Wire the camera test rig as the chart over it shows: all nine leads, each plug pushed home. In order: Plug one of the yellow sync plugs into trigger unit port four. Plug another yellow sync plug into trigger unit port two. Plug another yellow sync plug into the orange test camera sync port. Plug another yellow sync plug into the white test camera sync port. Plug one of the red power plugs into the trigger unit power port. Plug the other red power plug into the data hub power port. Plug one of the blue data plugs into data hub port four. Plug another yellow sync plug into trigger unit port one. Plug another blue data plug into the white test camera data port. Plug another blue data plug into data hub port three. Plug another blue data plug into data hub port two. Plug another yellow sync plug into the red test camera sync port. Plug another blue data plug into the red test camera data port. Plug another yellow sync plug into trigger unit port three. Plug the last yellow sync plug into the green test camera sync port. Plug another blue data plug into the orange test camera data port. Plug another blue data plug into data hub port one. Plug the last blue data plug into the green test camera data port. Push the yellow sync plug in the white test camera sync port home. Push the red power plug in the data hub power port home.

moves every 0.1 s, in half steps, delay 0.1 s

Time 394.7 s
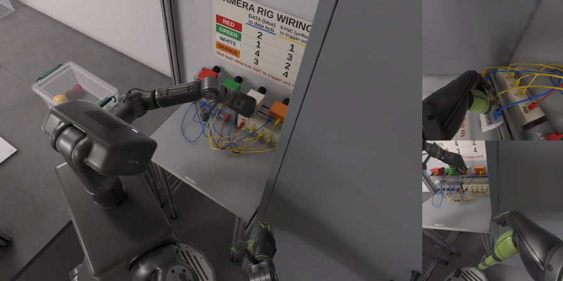C555 R528741327456578544571500570096t515488623i521606624m504606625r487607622l472604602e534678217 L537730445535579550418501557000t515464624i516443626m506457574r490460566l479461560e429708436

L501500509500504500500t500496499i500505499m500500499r500500499
L505498514500508500500t500495498i501506498m500500497r500500498l500500498
L504498517500508500500t500493498i501508498r500500497l501500497
L504500519502508499500m500500497r500500497
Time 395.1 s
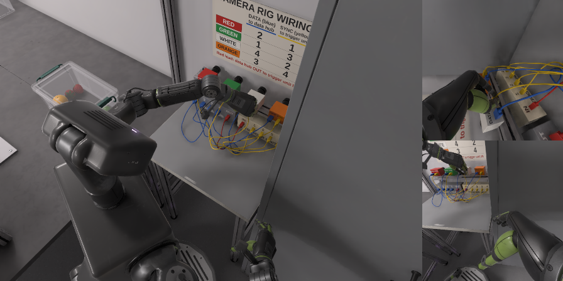C555 R528741327456578544571500570096t515488623i521606624m504606625r487607622l472604602e534678217 L538730447537579548420501560000t516462624i516445625m506457572r490460565l479461558e430708437

L504502524502508499500t499493498i501507498m500500497r500500497l501499498
L504504527t498494499m500500497r500500497l500500498
L504504524503502500500t498496499i501505498m500500497r500500497l500500498
L504504524t497498500i500504499m500500497r500499498l500500498
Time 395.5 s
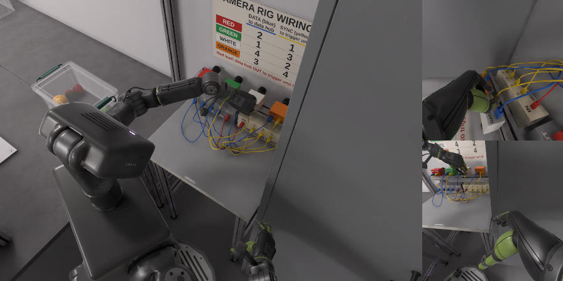C555 R528741326456578545571500570096t515488623i521606624m504606625r487607622l472604602e534678217 L538730448540579546423501564000t518461624i516445626m506456569r490460561l479460556e430707437

Lt497499500i500503499m500500499l500499499
L504504517502494499500m500500501r500499501l500500501
L501502502502486499500t497500500i500503499m500500503r500500502
L498500494502482499500m500500503r500500503l500501502
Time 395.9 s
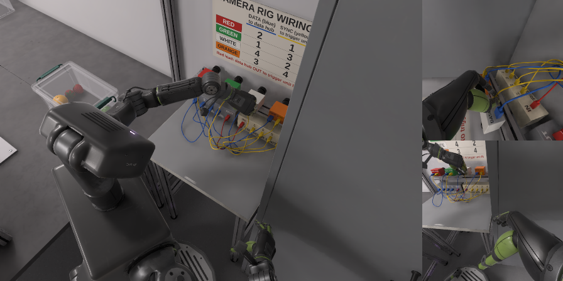C555 R528741326456578545571500570096t515488623i521606624m504606625r487607622l472604602e534678217 L538730448539579547423500563000t518461624i516444626m506456568r490459560l478460555e430707437

L498500494m500500503l501500502
Lt498499500i500502500r500500502
Lm500500502l500500502
Lr500500501
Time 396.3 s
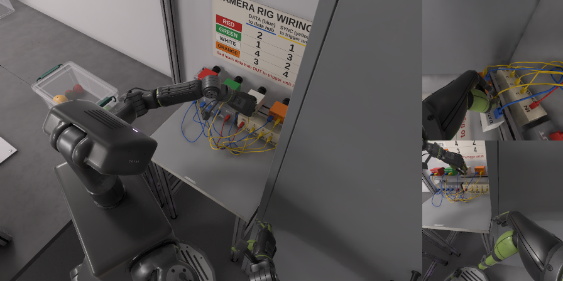C555 R529741327455578544571501570096t515488623i521606624m504606625r487607622l472604602e534678217 L538730447536579550419500558000t517462625i516444626m506456571r490459563l479460557e430708437

Lt500499500i500501500
Lt501500500i500500499m500500499l501500499
Lt501502500i500498500r500500499l500500499
Lt500504500i499496500l500500499
Lt500508500i499492500r499500500
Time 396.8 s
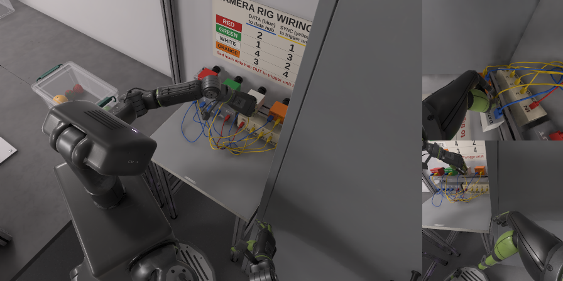C555 R529741327456578544571500570096t515488623i521606624m504606625r487607622l472604602e534678217 L538730447536579550419500558000t517463625i516443626m506456571r490459564l479460557e430708436

Lt499506500i499494500m500500502r500500502l501500501
Lr500500502
Li500499500m500500502r500500502l500500502
Lt499500499m500500501
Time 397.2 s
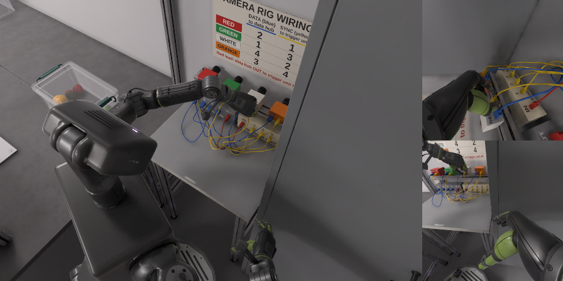C555 R528741327456578544571500570096t515488623i521606624m504606625r487607622l472604602e534678217 L538730447536579550419500558009t516470625i515437626m506456573r490459565l479461559e430708436

Lm500500501
L496496498r500500501
L491490491
L480484482
L465476471
L447478466500498500500
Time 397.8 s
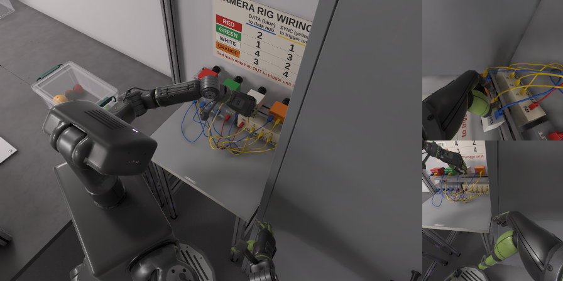C555 R529741327456578544571501570096t515488623i521606624m504606625r487607622l472604602e534678217 L536729445536579550419500558008t515470624i515437626m506456574r490459566l478461559e428707437

L429490472
L417508482
L414530496
L426546510
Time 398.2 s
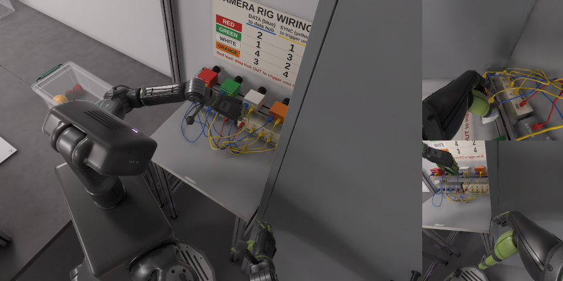C555 R528741327455578544571500570096t515488623i521606624m504606625r487607622l472604602e534678217 L522727439536578551418500557008t515470624i515437626m506456574r490459566l478461559e414704438

L454554522
L482556530
L501558536
L510554539
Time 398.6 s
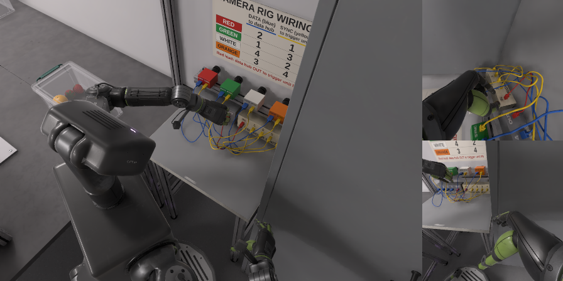C555 R528741327456578544571500570096t515488623i521606624m504606625r487607622l472604602e534678217 L511739443536579550418500557008t515470624i515437626m506456574r490459566l478461559e401701437

L509544538
L504534534
L501526533
L500522532
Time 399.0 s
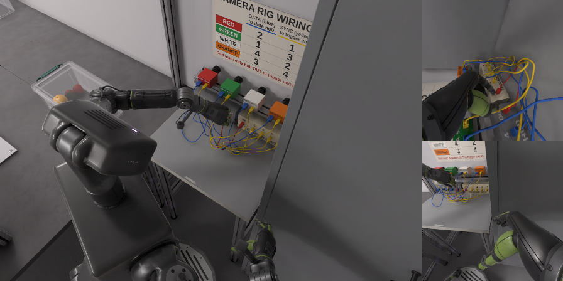C555 R529741327456578544571500570096t515488623i521606624m504606625r487607622l472604602e534678217 L513749452535579550418500557008t515470624i515437626m506456574r490459566l478461559e403704436

L499522530
L499520527
L499516520t500500501
L499510513
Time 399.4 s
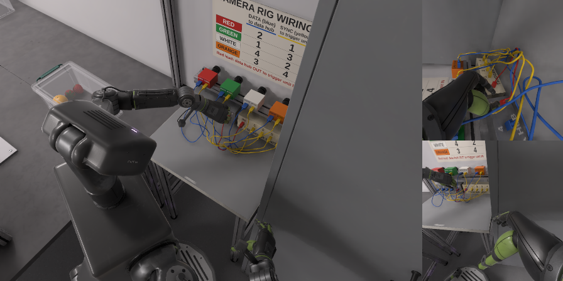C555 R528741327456578544571500570096t515488623i521606624m504606625r487607622l472604602e534678217 L514754459536579550418500558008t515470624i515437626m506456574r490459566l478461559e405705436

hold
Lt501500500
hold
L497498500
L497500500
L500506500
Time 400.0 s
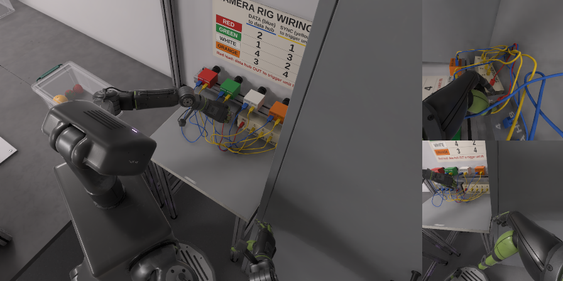C555 R528741327456578544571500570096t515488623i521606624m504606625r487607622l472604602e534678217 L514756460536579550418500557008t515469625i515437626m506456574r490459566l478461559e406706436

L500512500
L501518502
L502520503
L502516503
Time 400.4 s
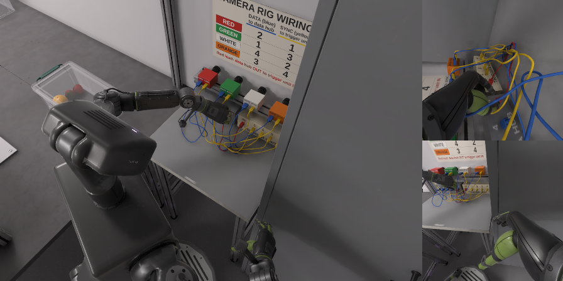C555 R528741327456578544571500570096t515488623i521606624m504606625r487607622l472604602e534678217 L514759461535579550418500557008t515469625i515437626m506456574r490459566l478461559e407707435

L500508503500498500500
L498502501
L499500498500500500500
hold
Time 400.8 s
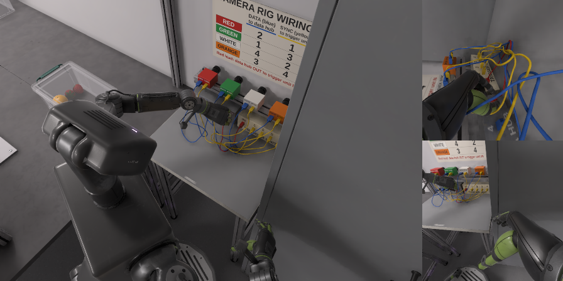C555 R528741327456578544571500570096t515488623i521606624m504606625r487607622l472604602e534678217 L515761461535579551418500557008t515469625i515437626m506456574r490459566l478461559e408708435

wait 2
Lt500495500i501506500
Lt500494500
Li501506500
Lt500494498i500507498
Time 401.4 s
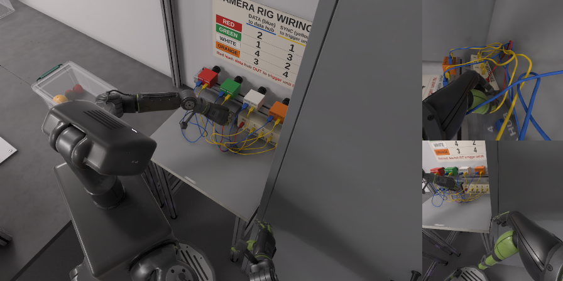C555 R528741327456578544571500570096t515488623i521606624m504606625r487607622l472604602e534678217 L515761461535579551418500557001t515465625i516442626m506456574r490459566l478461559e408708435

L498498501500502500500t500499500i500501500
L501500509500504500500
L503500515500506500500t500502500i500499500
L503498518500508500500t501496499i501506499r500500499
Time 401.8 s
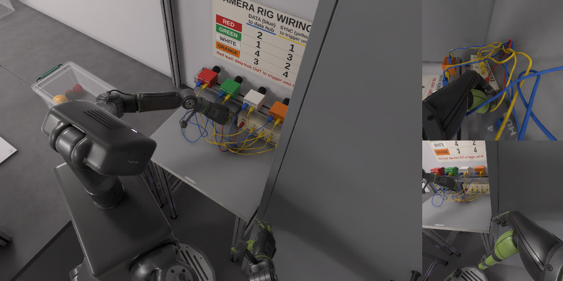C555 R528741327456578544571500570096t515488623i521606624m504606625r487607622l472604602e534678217 L515762462536579550419500559000t515463624i516443626m506456574r490459566l478461559e408708435

L504496519500510500500t500494498i501507498m500500497r500500497l501500498
L506498523502508499500i501508497
L507498524502506499500t499495499i501506498m500500497r500500497l501500497
L506496523t498496499i500505498m500500497r500500497
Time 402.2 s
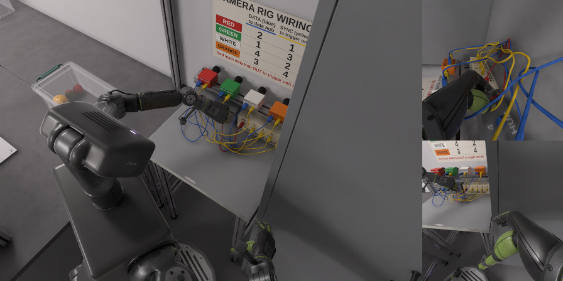C555 R528741326456578544571500570096t515488623i521606624m504606625r487607622l472604602e534678217 L515762464539579547423500564000t517462624i517444625m506456571r490460563l479460557e410708435

Lt498495499i500506498m500500497l500500498
Lt498496499i500506498m500500497r500499498l500499498
L506496515502494499500t498497499
L503496500502486499500
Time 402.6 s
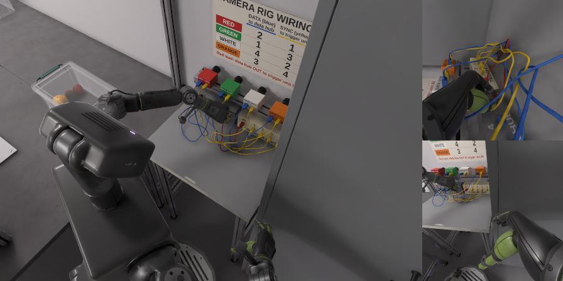C555 R528741326456578545571500570096t515488623i521606624m504606625r487607622l472604602e534678217 L515762464539579547424500565000t517462624i517443626m507456568r490459561l479460555e411708435

L500496490500484497500i500506499
L500498493499490498500m500500501l500500501
L499498496t499497499i500504499r500500501
Ll500501501
